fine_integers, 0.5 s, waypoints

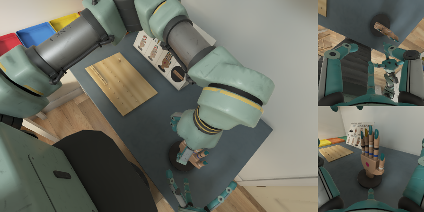R 357 -147 164, 76 64 0, 56 -66 -50, 142, tips 0 -109 127, 96 55 129, -96 55 129. L 363 -49 287, 0 0 -100, 83 -56 0, 70, tips 0 43 147, 37 -21 146, -37 -21 146. Base. Camera 199 -54 690, 38 29 -88, 75 -65 11
35655,-14661,16385,-17766,-1571,-14591,14210,0,-10910,12737,9563,5526,12856,-9562,5525,12857,36284,-4928,28700,-27680,-14776,-38,6973,0,4307,14656,3719,-2118,14619,-3709,-2119,14635,0,0,0

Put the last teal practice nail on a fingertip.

35668,-14676,16382,-17782,-1583,-14596,14210,0,-10917,12729,9529,5502,12890,-9527,5501,12891,35030,-3870,28929,-27640,-14766,2,6982,0,4333,14648,3691,-2105,14603,-3765,-2107,14607,39,-34,2
